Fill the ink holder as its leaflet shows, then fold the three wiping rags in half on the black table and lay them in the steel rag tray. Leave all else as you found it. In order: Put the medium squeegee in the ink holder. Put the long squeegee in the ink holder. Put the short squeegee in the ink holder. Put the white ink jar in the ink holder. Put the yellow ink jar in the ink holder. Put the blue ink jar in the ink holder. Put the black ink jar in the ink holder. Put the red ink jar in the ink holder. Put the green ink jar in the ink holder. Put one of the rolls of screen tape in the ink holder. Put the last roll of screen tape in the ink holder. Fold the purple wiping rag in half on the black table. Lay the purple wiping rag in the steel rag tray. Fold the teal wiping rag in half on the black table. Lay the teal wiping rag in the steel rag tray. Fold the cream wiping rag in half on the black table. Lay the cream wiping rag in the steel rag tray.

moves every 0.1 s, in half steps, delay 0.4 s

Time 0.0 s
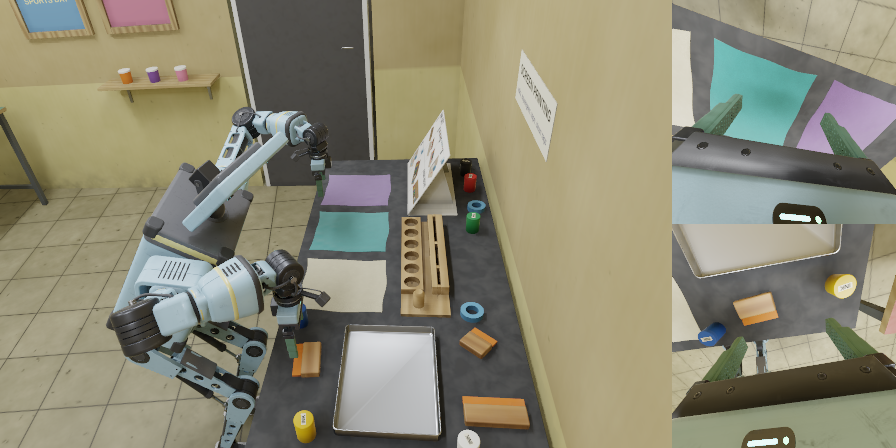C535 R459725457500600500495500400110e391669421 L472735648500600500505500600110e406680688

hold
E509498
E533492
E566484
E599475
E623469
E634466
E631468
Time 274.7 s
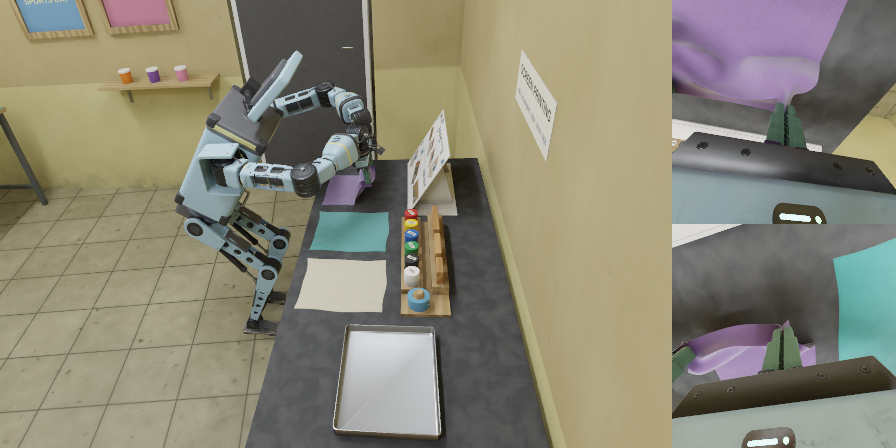C535 R517755685516599498486500401003e460714628 L522754722516599497514500599003e480697792

R461494507499500490500 L461496507499500490500e491484523
R461500507499500490500 L458502505499500492500e492488519
R460504505499500490500 L460504505499500490500
R460508505499500490500 L460508503499500490500
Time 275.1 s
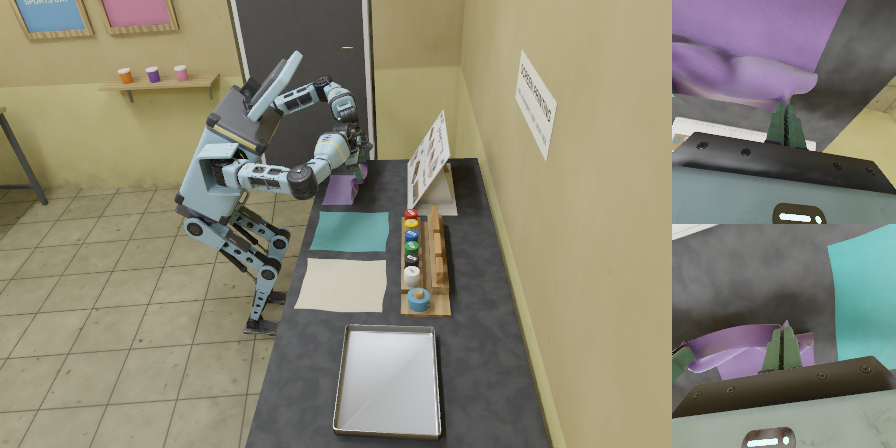C535 R510751686523597497486500401003e457713623 L515751723523597497514500599003e479693799

R461512509499500490500 L460512505499500490500
R463514509499500490500 L463514507499500490500
R465516507499500492500 L465518507499500492500
R467520506499500492500 L466520504499500492500
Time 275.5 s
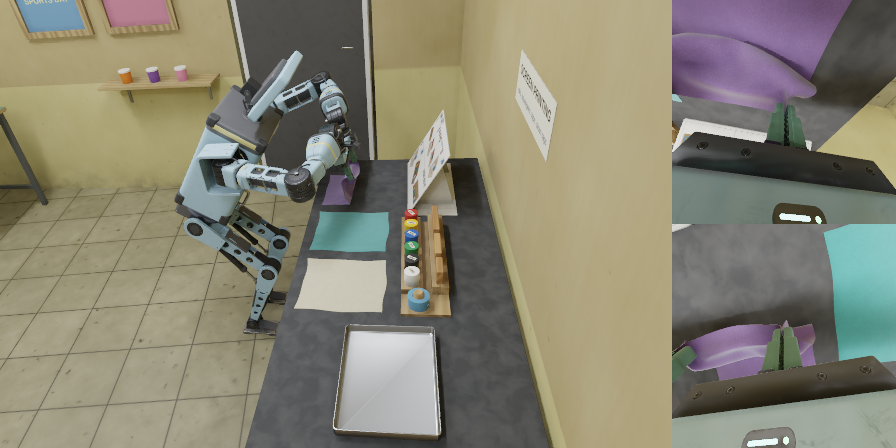C535 R500751688532595496486500401003e455713619 L505752725532595495514500599003e477690803

R469524506499500492500 L466524504499500492500
R468526504499500492500 L467526506499500492500
R470528504499500492500e498510496 L469528506499500492500
R470530506499500494500e500510502 L470528504499500492500
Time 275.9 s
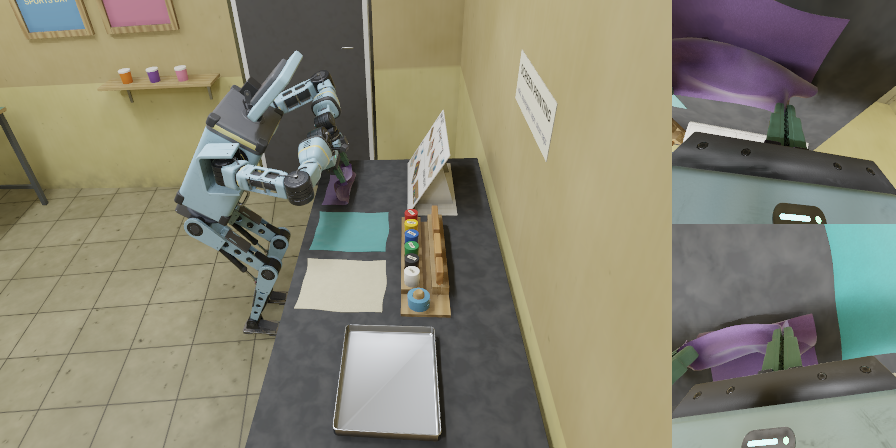C535 R492754689538592495486500401003e454715618 L498754726538592494514500599003e476689805

R470532506499500494500 L470530504499500494500
R472534506499500494500 L472532504499500494500
R474532505499500494500 L476530503e504506485
R476530503 L478530505499500496500e504506485
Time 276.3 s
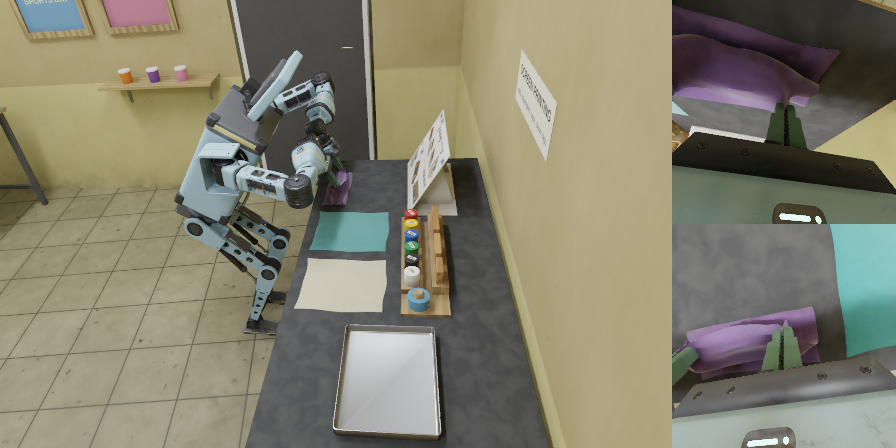C535 R485759690544589494486501401003e454718617 L490760727544590494514501599003e477691805

R482524502500500498500 L482524502e507516491
R486518502 L486518502e505516493
R492514501 L492512501e501508492
R496510499 L496508501
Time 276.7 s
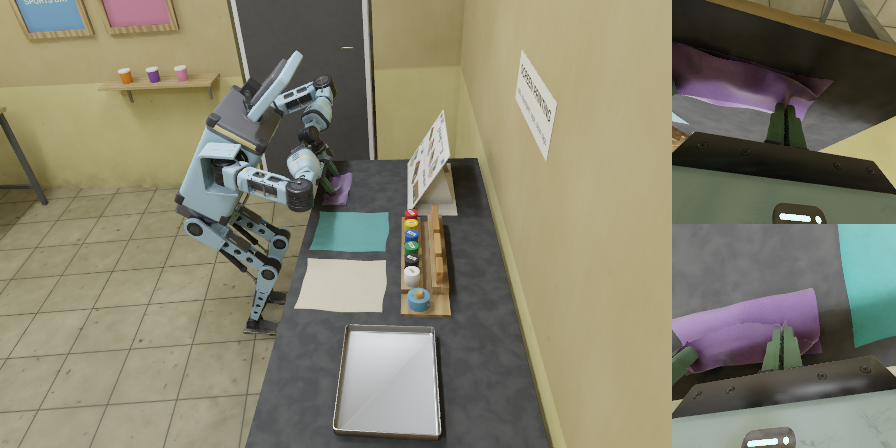C535 R479768692549587494486501401003e454722618 L484768728548587493513501599003e478693802

L498504500
R500500500
hold
L500500500
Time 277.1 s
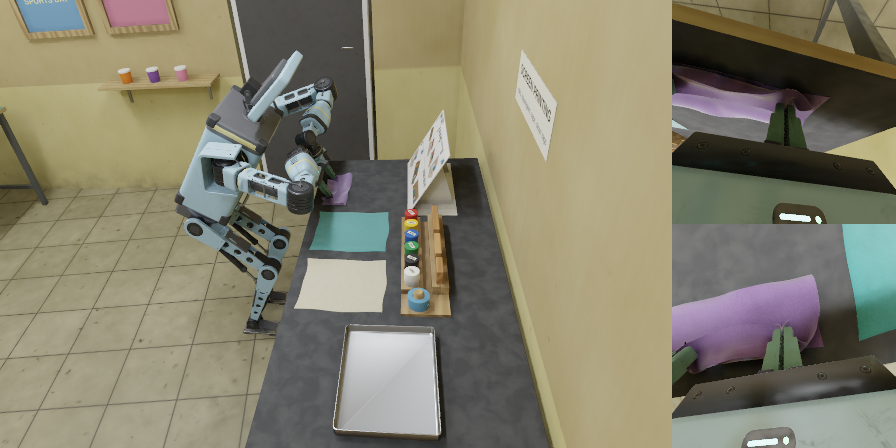C535 R476771692549587494486501401003e454725618 L481771729549587493513501599003e479696801

R500500500
R502496500 L504496501
R508490499500500498500 L506490501500500498500
R512480498 L510480501
R516474498498500498500 L516474500501500496500
R518470498498500496500e502474500 L518470500
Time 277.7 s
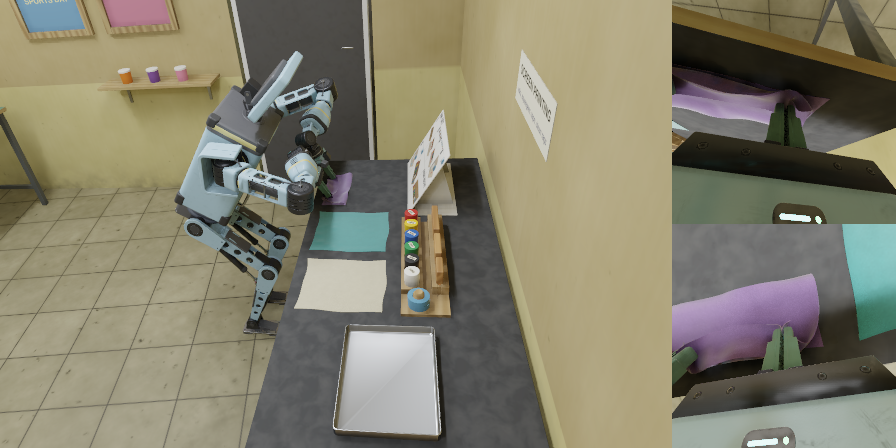C535 R476771692549587494486501401003e454725618 L481772729549587493514501599003e479696801

R518470498 L518470498500500498500
R520470497500500498500 L520468497499498496500
R520470497499500496500 L520470499
R522466495 L524468499500500498500
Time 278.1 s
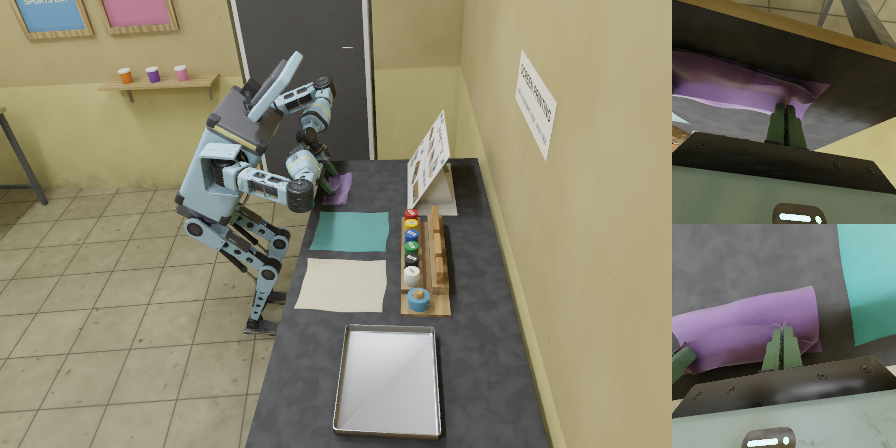C535 R478768692550586493486500401003e454723618 L483768729550586493514500599003e478694802

R524466495 L526466497
R528466496 L526466497
R528464496 L528468496
R528464496 L528468496
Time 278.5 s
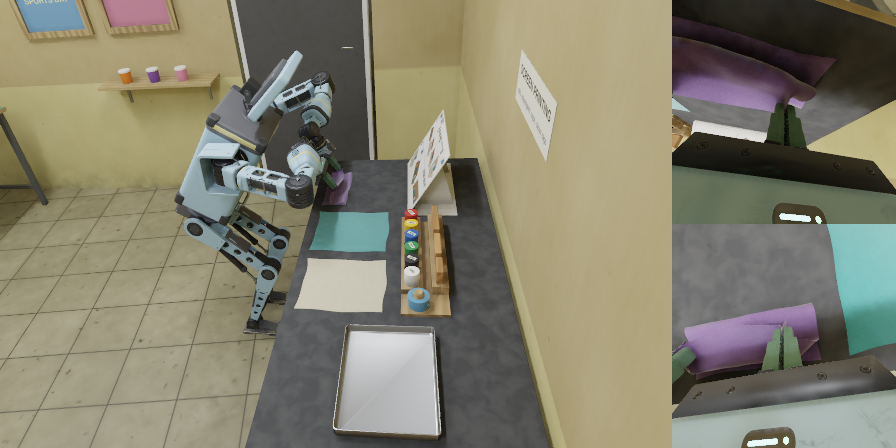C535 R483760691553585493486500401003e454718618 L488760728552585493513500599003e477690803

R528468496 L528466496
R530470496e500478502 L530466496
R530470496500500502500e500478502 L530468498500500502500e492482501
R532472496501500504500e500482502 L532468498e494484501
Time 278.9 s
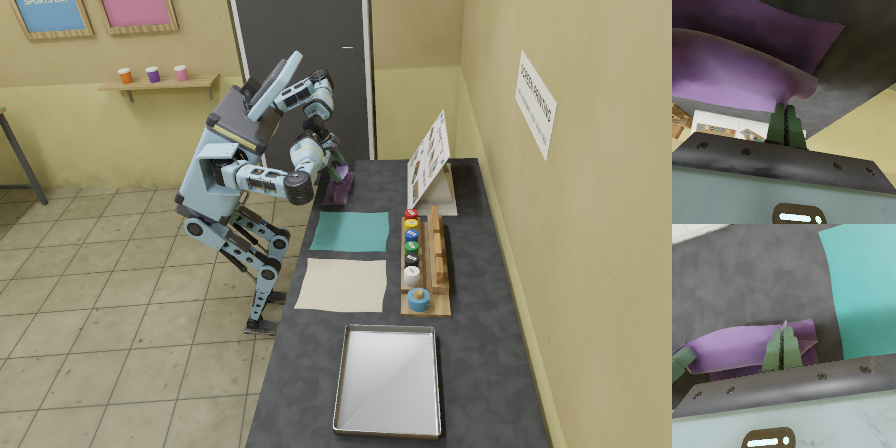C535 R488753690553585493486500401003e454714618 L494754728552585493513500599003e475687806

R532476498501500504500 L532472496500500502500
R530484498 L532484496501500504500
R530492496500500502500 L530494494
R528504496 L526506495
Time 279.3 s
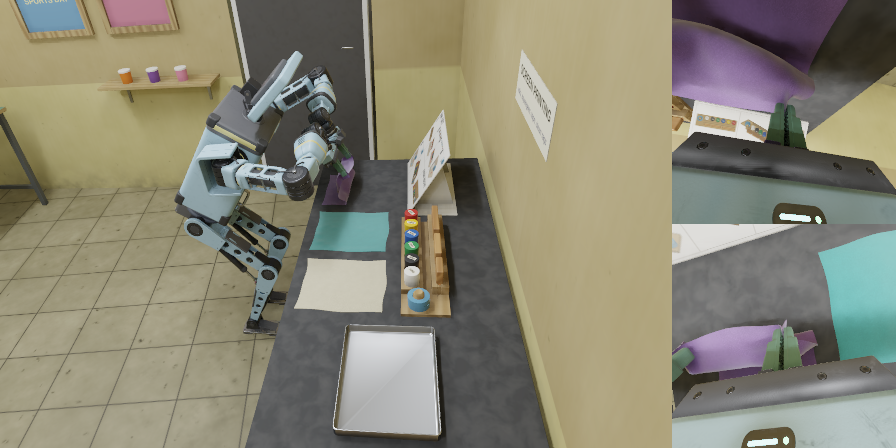C535 R496745689552585493486500401003e454710618 L501745727552585493513500599003e474684806

R526514497 L524514497
R524518497 L524516497
R524518497 L524516497
R518512498 L518512496
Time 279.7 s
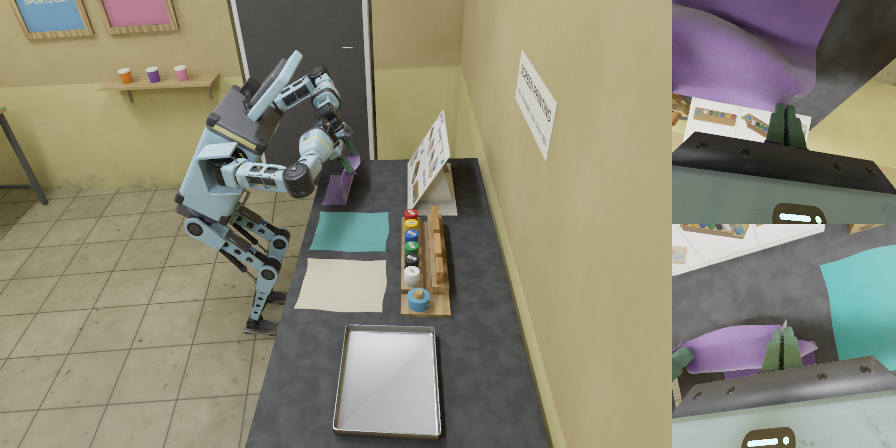C535 R502742688550586493486500401003e455708619 L507742726550586494513500599003e474683806

R510506499 L510508497
R504502499 L504504499
hold
hold
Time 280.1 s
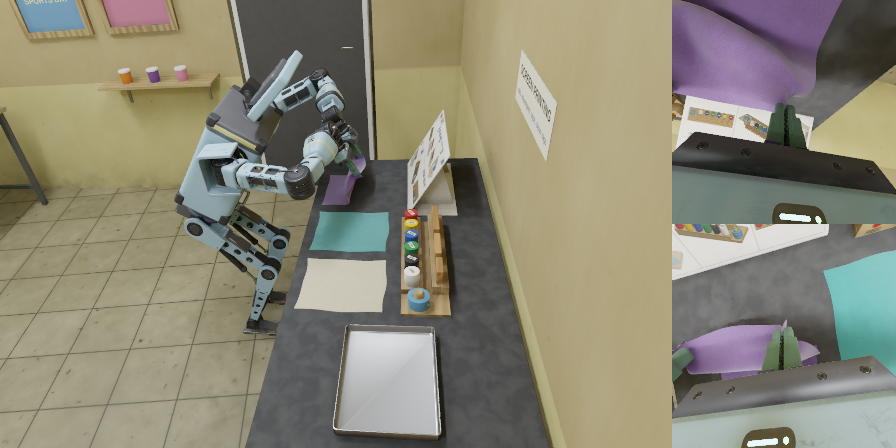C535 R508746688550587493486500401003e455710620 L513746725550586494513500599003e475686805

hold
hold
hold
R496502501500500498500 L496502501500500498500
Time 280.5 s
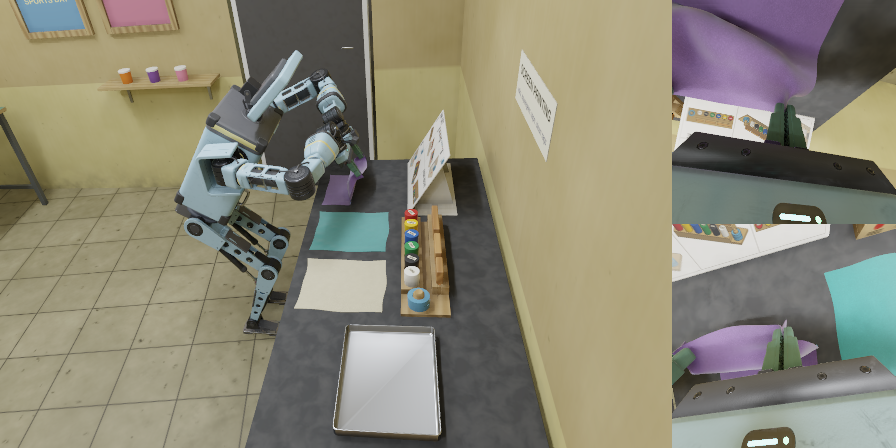C535 R509747688550586493486500401003e455711620 L514747725550586494513500599003e476687804

R490506501499500494500 L492506501499500496500
R482512502499498490500 L484512502499500490500
R476514503498498486500 L476516503498500486500
R472516504498500484500 L472518504498500484500
R470518504498500484500e495504491 L472518504498500484500
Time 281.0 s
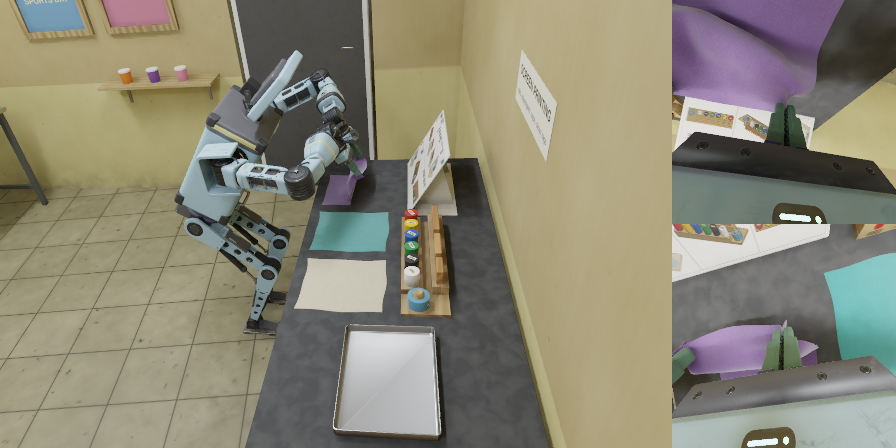C535 R508747688550586493486500401003e455711620 L513747725551586493513500599003e476687804

R472520504498500486500e497508494 L474520505498500484500
R476520503498500486500e500514500 L474520505498500486500
R478520503498500486500e500516498 L476522503498500486500e503502490
R476518503498500486500e500514500 L478518501498500486500e504502485
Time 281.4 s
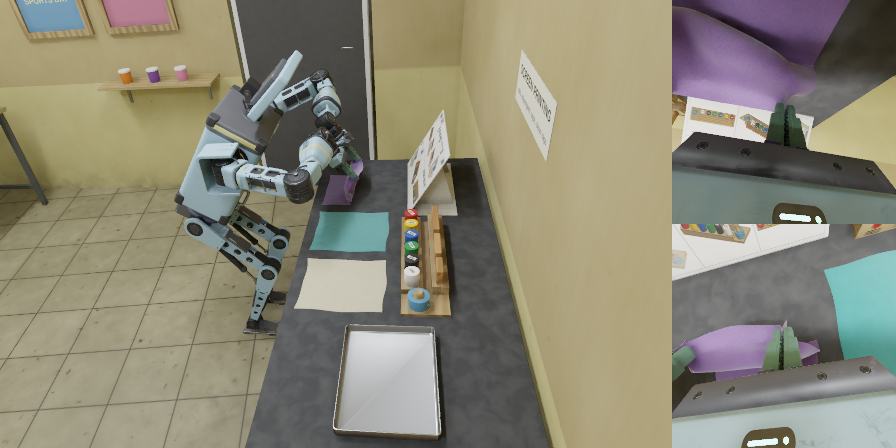C535 R503750688559581492487500401003e454713618 L509750726559581492513500599003e476688805

R476520503498500486500e501518504 L476518501498500486500
R476520505498500486500e503516506 L476520503498500486500
R476520505498500486500 L478520503498500486500
R476520503498500486500 L478518503498500488500
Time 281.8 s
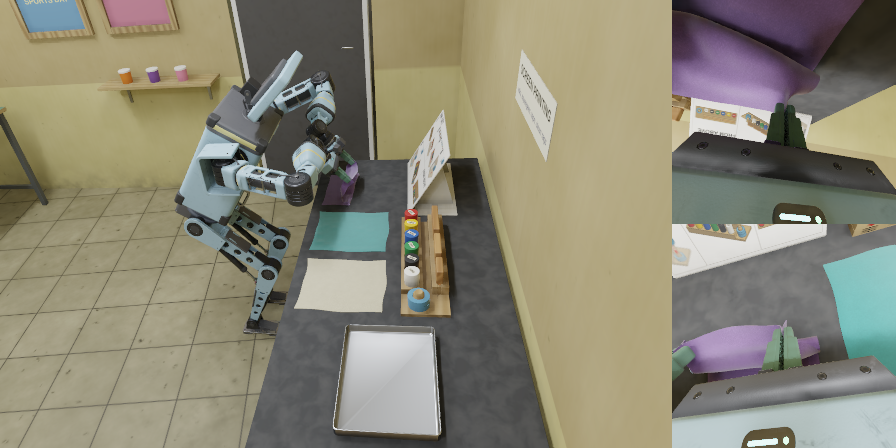C535 R498754689567573491487500401003e454716617 L503754727568573491513500599003e476689804

R478518503498500488500 L480518503500500488500
R480516503499500490500 L482518502501500490500
R482516500499500490500 L482516502499500490500
R482514500499500490500 L482514502499500490500
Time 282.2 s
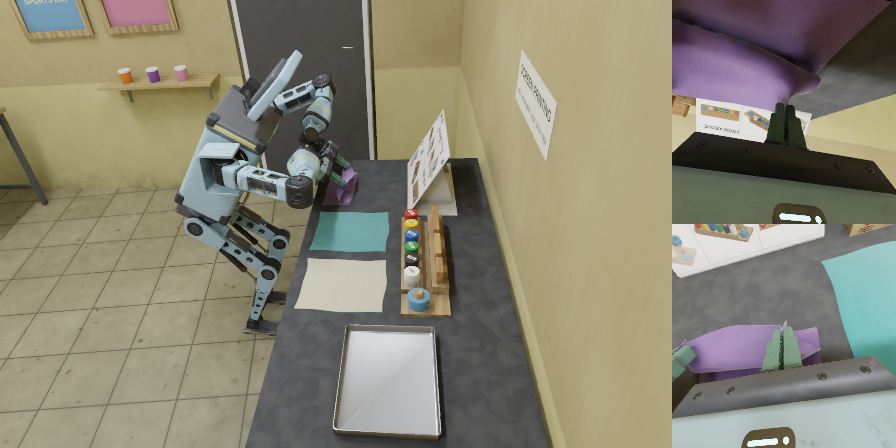C535 R492758690575566490487500401003e454719618 L498759727575565490513500599003e478691800

R482514502499500490500 L484516502499500492500
R484514502499500492500 L486514502499500492500
R488512502499500494500e505504509 L488510504499500494500
R492508501e503504510 L492506501499500496500
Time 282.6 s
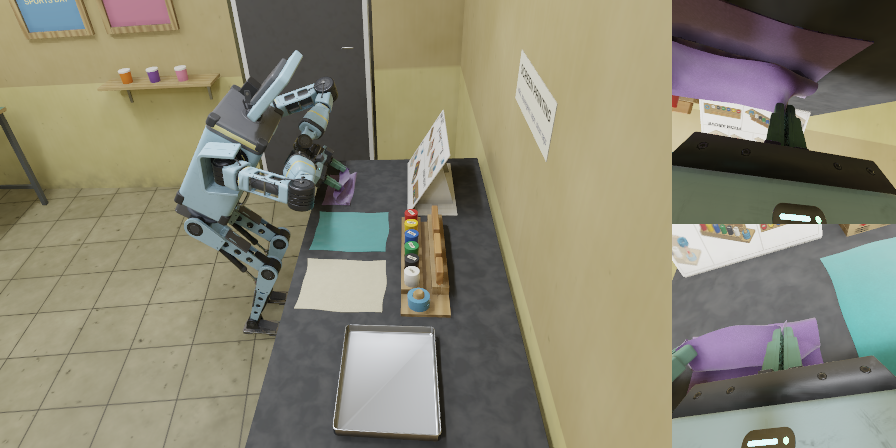C535 R488762690580559490487500401003e455723620 L494762728580559490513500599003e480695796

R496502501500500498500e501502508 L496502501
R498500500 L498500500
R500500500
hold
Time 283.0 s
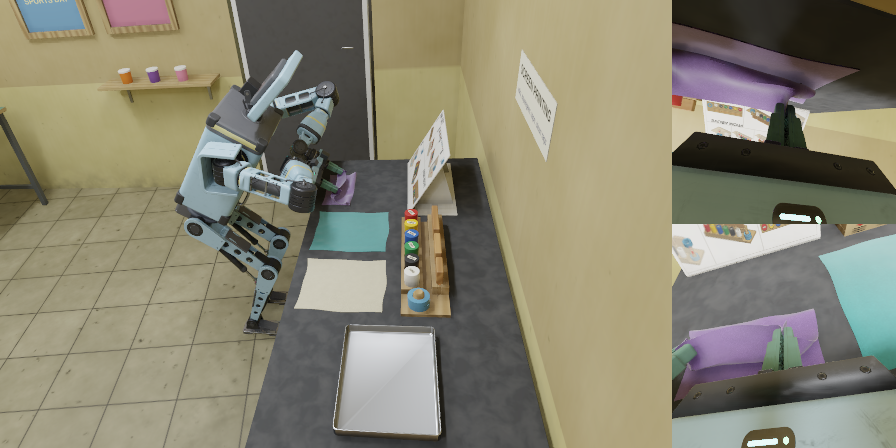C535 R484765691584554489487500401003e456726622 L491765728583554489513500599003e481698792

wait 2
R500502500 L500502500
R498504500 L498506500
R496508499 L494508501
R496510499 L492510501500500498500
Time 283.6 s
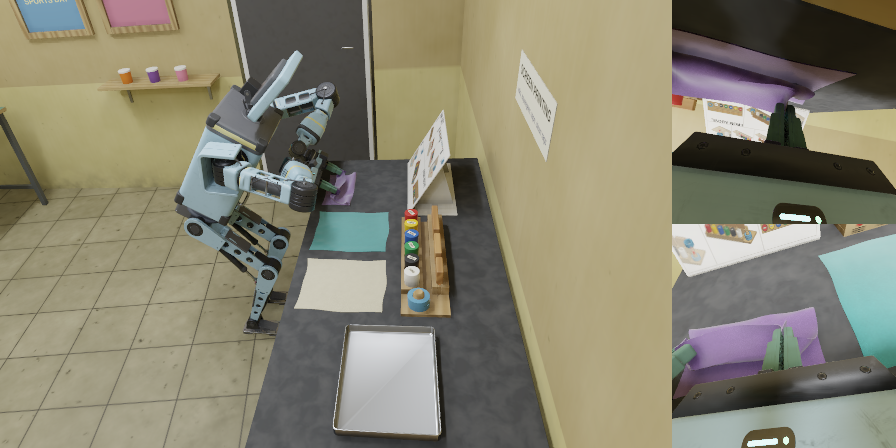C535 R484765691584553489487500401003e456726622 L490765728584553489513499599003e481699791

R494512501 L492512499
R494512501498502498500 L492512499
R494510501 L492512501
R494510501 L492512501500500498500
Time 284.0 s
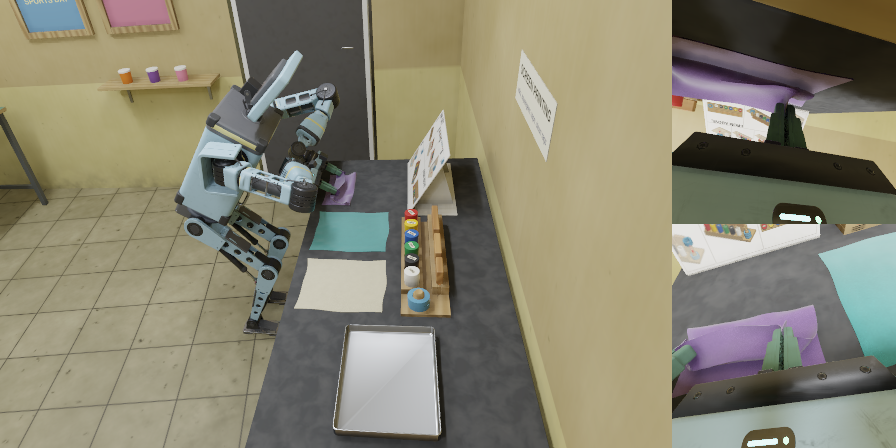C535 R483766691584553489487500401003e456727622 L489767728584553489513499599003e481700791

R494512501 L492512501
R496512501 L494512501
R496508501 L494508501
R498506500 L496506501
